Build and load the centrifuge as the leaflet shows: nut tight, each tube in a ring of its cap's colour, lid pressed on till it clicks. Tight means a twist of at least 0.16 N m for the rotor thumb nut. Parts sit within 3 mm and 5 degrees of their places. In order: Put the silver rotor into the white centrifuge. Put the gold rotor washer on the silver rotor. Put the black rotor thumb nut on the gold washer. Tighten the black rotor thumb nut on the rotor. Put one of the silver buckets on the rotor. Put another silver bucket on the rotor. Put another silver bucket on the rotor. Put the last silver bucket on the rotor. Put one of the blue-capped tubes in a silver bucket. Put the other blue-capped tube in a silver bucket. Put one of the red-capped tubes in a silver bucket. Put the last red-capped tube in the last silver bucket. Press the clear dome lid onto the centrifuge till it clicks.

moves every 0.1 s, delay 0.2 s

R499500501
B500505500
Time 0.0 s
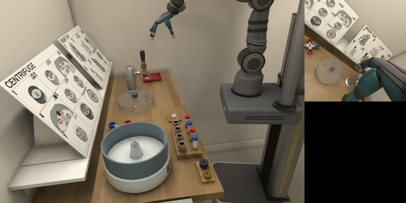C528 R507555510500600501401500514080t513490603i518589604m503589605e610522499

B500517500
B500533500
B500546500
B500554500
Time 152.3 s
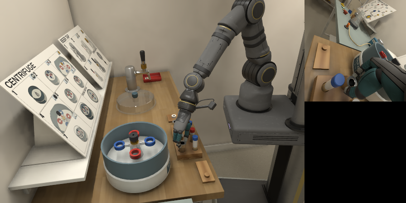C528 R517626402499600500438500422015t513518604i513556605m506536562e581527455

Rm500500497
hold
Rt501511498m500500497
hold
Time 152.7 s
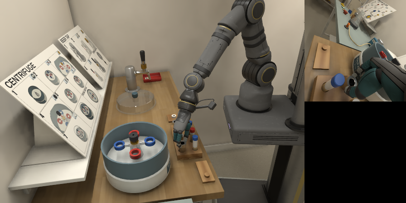C528 R517626402499600500438500422014t512519604i514556605m506536557e581527455

hold
Rm500500498
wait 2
R499495501t502511498m500501498
R499490501
R500485501
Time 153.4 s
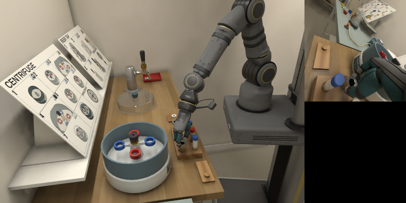C528 R517626402499600500438500422014t513519604i514556605m506537554e581527455

R500483501
R500480501
R499477501
R499474501
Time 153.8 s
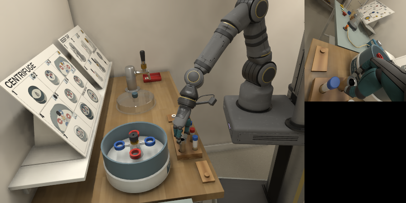C528 R517620402499600500438499422015t513519604i514556605m506537553e585526455

R499473501
R499471501
R498469501
R496466500
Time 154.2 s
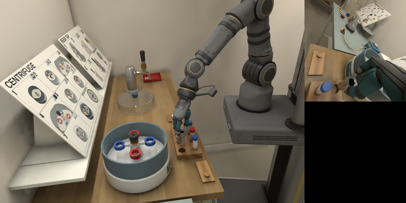C528 R516611402499600500438499422015t513519604i514556605m506537553e590524457

R493464500
R489463500
R485465500
R482473500
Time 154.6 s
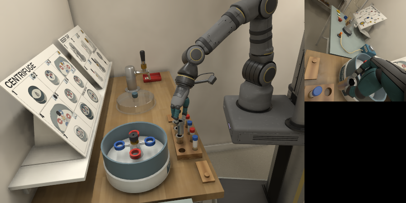C528 R514599402499600500438499422015t513519604i514556605m506537553e593523458

R479481499
R475488498
R471491497
R466493497
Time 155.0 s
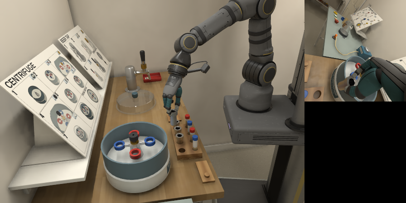C528 R507591401499600500438500422015t513519604i514556605m506537553e590524457

R462494497
R460495496
R460496494
R461497493
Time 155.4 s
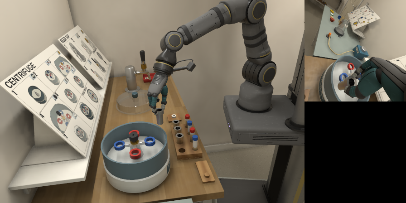C528 R495589400499600500438500422015t513519604i514556605m506537553e579528453

R463498492e469521484
R466500492
R470501491
R473502491
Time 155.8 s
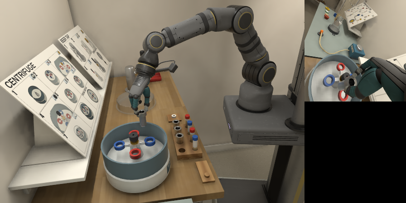C528 R482588397500600500438500422015t513519604i514556605m506537553e568535448

R475504490
R477505489
R479506489
R482506490
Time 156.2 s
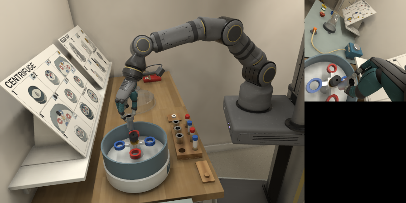C528 R472590393499600501438500422015t513519604i514556605m506537553e559543444

R484505491
R485505492
R488504494
R492503496
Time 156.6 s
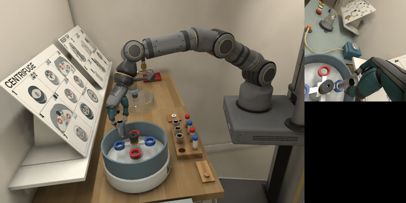C528 R466592389499600500438500422015t513519604i514556605m506537553e553553442

hold
hold
hold
hold
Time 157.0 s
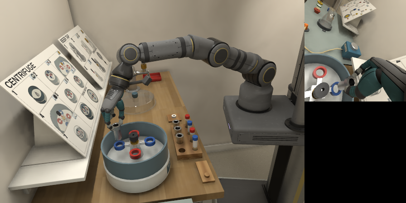C528 R464593388499600500438500422015t513519604i514556605m506537553e550557441

R500501501
R500503501501500500500
R499505500502500500500i500490498
R499506500503500500500
R499507500
R499506501502500501500
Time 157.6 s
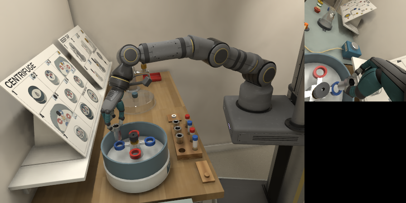C528 R464594388499600502438501422015t513519604i513556605m506537553e550559440

R499506501
R500506501
R500506501
R500506501
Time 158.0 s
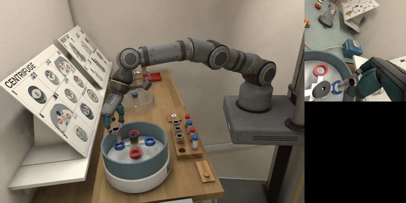C528 R464597388498600504438502422014t514520604i512556606m506537553e550559439

R500506501
R500506501
R500506501
R501506501
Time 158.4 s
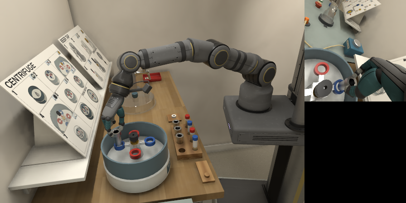C528 R464599388498600504438502422014t514520604i512556606m506537553e550558439

R501507501
R500506501
R500506501
R500506501
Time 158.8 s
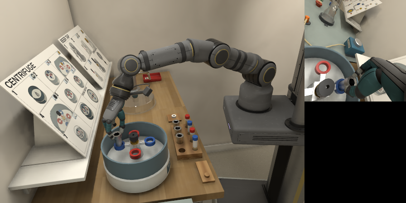C528 R464602388498600504438502422014t514520604i512556606m506537553e550558439

R500506501
R500507501
R500507501
R501506501t500510497i502489497
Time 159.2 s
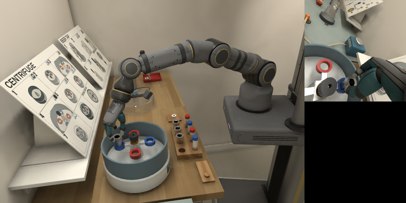C528 R464604388498600504438502422014t514520604i512556606m506537553e550558439

R500506501
R500506501
R500506501
R501506501
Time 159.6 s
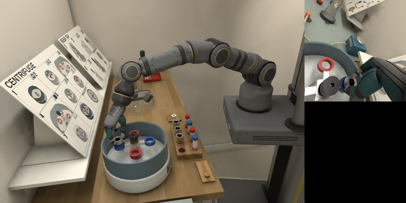C528 R464607388498600504438502422014t513519604i513556606m506537553e550558439

R501505501
R500504501
hold
R500501502
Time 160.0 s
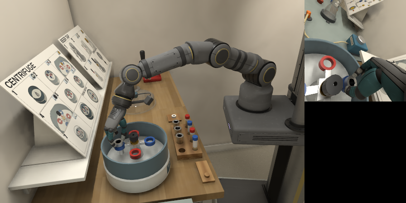C528 R464609388498600504438502422014t513519604i513556605m506537553e550558439

R500499501
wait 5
R500500502t500505499i501495499
Rt500501500i500499500
Rt500499500i500501500
Rt500498500i500501500
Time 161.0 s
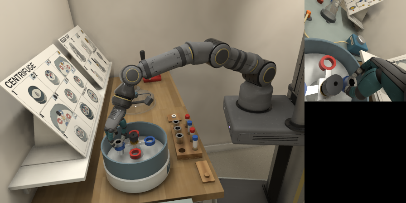C528 R464609388498600504438502422016t513518604i513557606m506537553e550558440

Rt500498500i500502500
Rt500497500i500503500
Rt500493500i500509499m500499504
Rt500495501i500508500m500499506
Rt500498501m500499506
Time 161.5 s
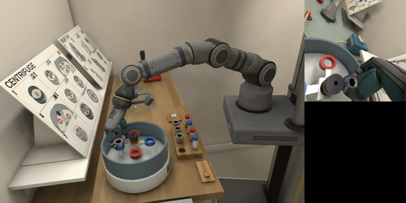C528 R464609388498600504438502422020t513516604i513560606m506537553e550558440

Ri500502500m500500505
R500494501m500500504
R500485501
R501477501
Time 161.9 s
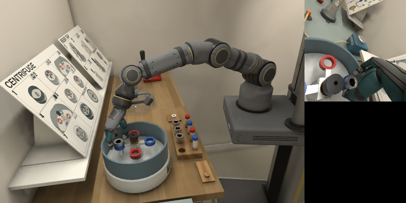C528 R464609388498600504438502422026t513512605i513566605m506536560e550558440

R501473501
R500477501
R500486501
hold
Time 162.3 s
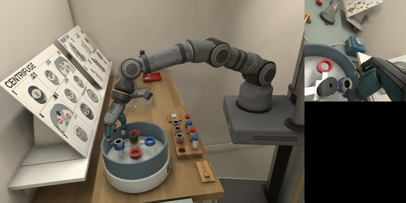C528 R464602388498600504438502422026t513512605i513567605m506536562e550558440

hold
hold
R504498503
R509497506
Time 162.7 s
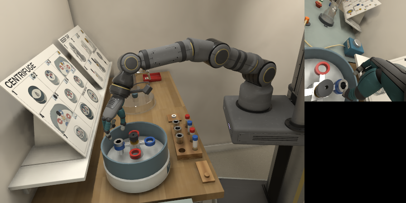C528 R464599388498600504438502422026t513512605i513567605m506536562e550558440

R515496508
R519496510
R522496512
R524496514499501499500
